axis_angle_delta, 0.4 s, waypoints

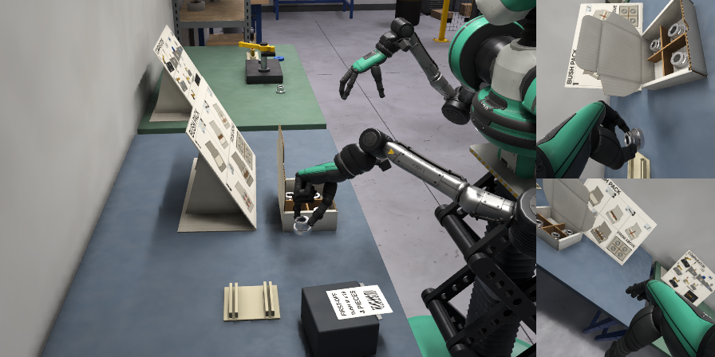R 306 -393 188, 0 0 -100, 100 0 0, 96, tips 15 -12 123, 21 106 124, 4 106 125, -13 107 122, -28 104 102. L 564 174 115, 40 36 -84, -68 73 0, 12, tips 16 -27 124, 15 -64 125, 6 -45 63, -10 -43 56, -22 -42 51. Base. Camera 712 1135 717, -6 -88 -47, -100 8 -1

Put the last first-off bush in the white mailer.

right position: 0.0 0.0 0.0
left position: -3.8 -6.7 -0.4; rotation: -0.01 0.02 -1.00 9.1; gripper: 0.0; thumb: 0.1 -1.6 -0.5; index: 0.3 1.7 -0.6; middle: 0.0 0.0 0.0; ring: 0.0 0.1 0.0; little: 0.0 0.0 0.0
base: 0.0 0.0 0.0
